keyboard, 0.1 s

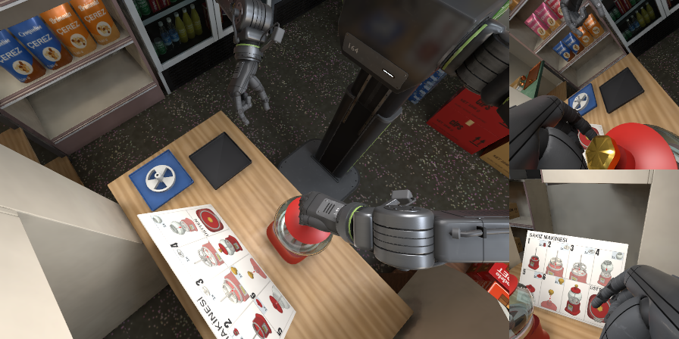R 0 472 353, 42 76 -49, -75 0 -66, 33, tips 13 8 105, 13 71 106, 5 37 63, -9 34 56, -18 33 50. L 123 498 114, 1 100 -1, 79 -2 -61, 29, tips 12 -11 104, 12 -68 105, 5 -37 62, -8 -34 54, -18 -33 49. Base. Camera 1667, -1 92 40, 100 1 0

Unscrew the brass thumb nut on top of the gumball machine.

-
